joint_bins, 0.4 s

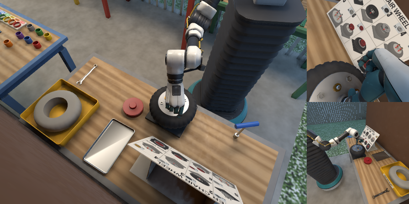R joints 23 27 84 34 -71 -12, 548 -395 153, 0 0 -100, 99 16 0, 39, tips 15 11 116, 15 86 121, 6 44 74, -10 40 66, -21 39 60. Torso joints 462. Base. Camera 961 -440 887, -51 -7 -86, -13 99 -1

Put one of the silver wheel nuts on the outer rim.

127 125 120 127 135 124 40 129 138 127 130 115 122 128 128 128 128 128 128 128 128 128 128 128 128 128
